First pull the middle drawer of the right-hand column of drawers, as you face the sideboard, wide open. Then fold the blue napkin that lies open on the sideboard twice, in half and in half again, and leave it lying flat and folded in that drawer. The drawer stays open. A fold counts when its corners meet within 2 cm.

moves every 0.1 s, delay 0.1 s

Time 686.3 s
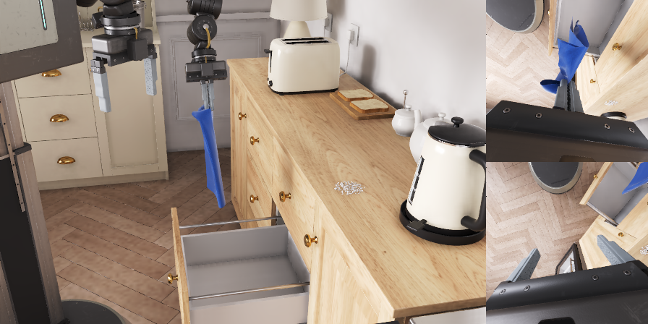C526 R443582479500600500555500583110e394474455 L472623577509591461598498520003e452535661

L484531489
L488530492
L492522495
L496511498
hold
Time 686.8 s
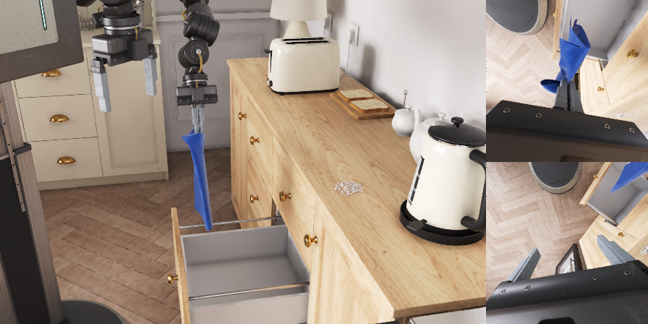C526 R443582479500600500555500583110e394474455 L466637572508592461598500520003e457547657

hold
hold
hold
hold
hold
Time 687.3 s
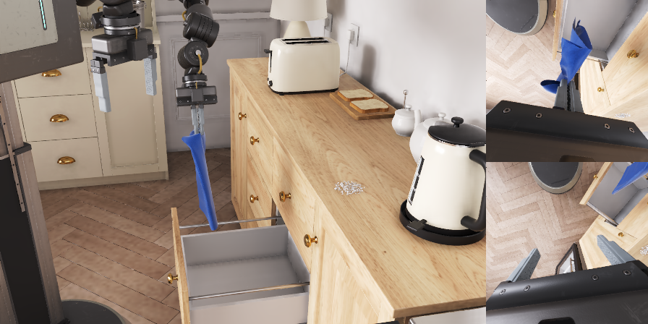C526 R443582479500600500555500583110e394474455 L466637573508592461598500520003e457547657

hold
hold
hold
R500501500 L500501500
R500504500e500504500 L500504500e500503500
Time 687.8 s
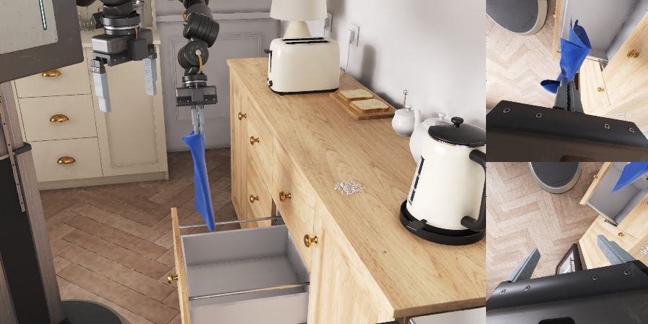C526 R443582479500600500555500583110e394474455 L466637573508592461598500520003e457547657

R500509500e500509500 L500509500e500508500
R500514500e499514500 L500513500e500513500
R500518500e499518500 L500517500e500518500
R500521500e500521500 L500522499e500521500
R500525500e502524499 L499526500e500524500
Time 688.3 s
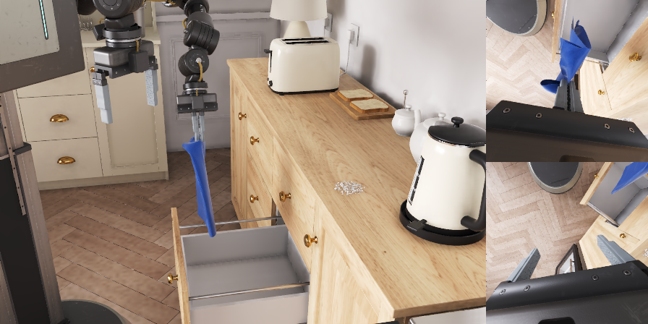C526 R443587479500600500555500583110e394480455 L466642573508592461598500520003e457552656

R500527500e502525499 L500527500e500524500
R499526499e501525500 L499526500e500524500
R500523499e499523500 L500523499e500523500
R500523500e500523500 L499523500e499524500
R500522500e500522500 L500521500e499522501
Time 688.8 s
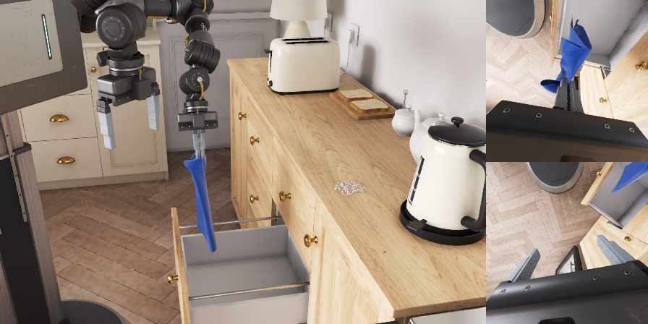C526 R444601479500600500555500583110e395492455 L466657572508592461598500520003e457565656

R499522500e500522500 L500522500e500521500
R500521499e499521500 L500521500e500521500
R500522500e500522500 L500522499e500522500
R500521500e500521500 L499521500e500522500
R499521500e500521500 L500520499e500521500
